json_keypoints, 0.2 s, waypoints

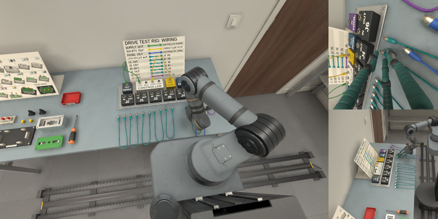R 471 -83 23, 70 -7 -71, -43 -84 -34, 29. Base. Head -8 62. Camera 2 160 904, 47 -7 -88, -14 -99 0
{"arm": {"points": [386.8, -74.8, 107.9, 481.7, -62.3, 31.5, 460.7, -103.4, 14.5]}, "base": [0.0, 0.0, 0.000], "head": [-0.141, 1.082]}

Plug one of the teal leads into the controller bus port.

{"arm": {"points": [386.2, -75.5, 102.4, 474.6, -75.7, 20.6, 466.0, -92.4, 13.8]}, "head": [-0.143, 1.082]}
